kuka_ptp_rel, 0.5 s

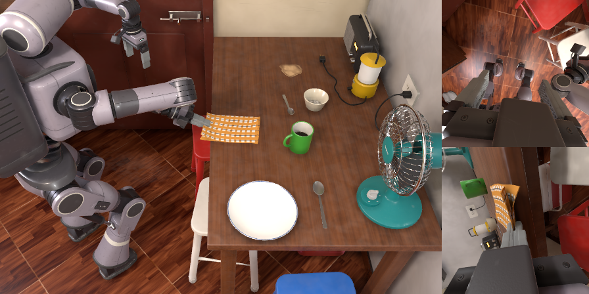R joints 89 26 -135 106 -145 102 59, 473 -314 15, 57 -71 -42, -27 32 -91, 3. L joints 100 7 -85 88 100 -96 82, 403 -11 205, 0 0 -100, 0 -100 0, 94. Torso joints 303. Camera -295 -1172 1166, 47 47 -75, 71 -70 0

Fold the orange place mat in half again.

R: GRIP(0.0)
